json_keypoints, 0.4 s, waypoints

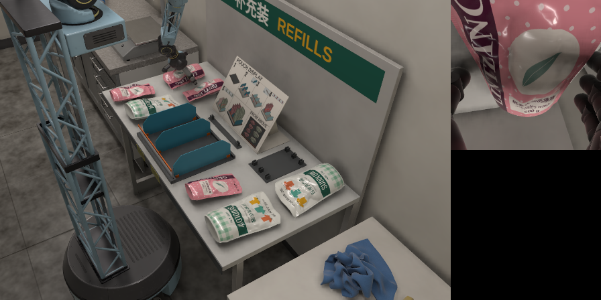R 707 409 41, 50 17 -85, 3 98 21, 138, tips 0 -82 176, 30 79 178, 0 79 178, -30 80 178. Camera -361 -1431 1301, 44 61 -66, 81 -59 0
{"arm": {"points": [646.2, 389.1, 142.2, 704.3, 332.3, 23.9, 708.8, 486.3, 57.1], "thumb": [0.0, -81.7, 176.0], "index": [30.3, 79.3, 178.0], "middle": [0.0, 79.3, 177.9], "ring": [-30.3, 79.6, 178.0]}}

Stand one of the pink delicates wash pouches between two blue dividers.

{"arm": {"points": [646.3, 385.0, 137.5, 704.5, 343.2, 20.3, 708.1, 473.1, 52.0], "thumb": [0.0, -69.3, 175.9], "index": [30.3, 66.8, 178.0], "middle": [0.0, 66.3, 178.0], "ring": [-30.3, 67.1, 178.0]}}
